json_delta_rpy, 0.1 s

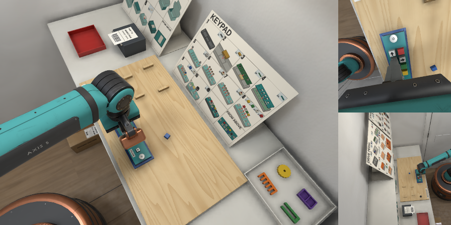R 611 132 77, 0 0 -100, 100 -3 0, 0. Camera 549 -165 721, 31 37 -87, 84 -54 7

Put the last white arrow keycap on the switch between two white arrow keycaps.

{"arm": {"position": {"x": 0.0, "y": 0.0, "z": -2.5}}}
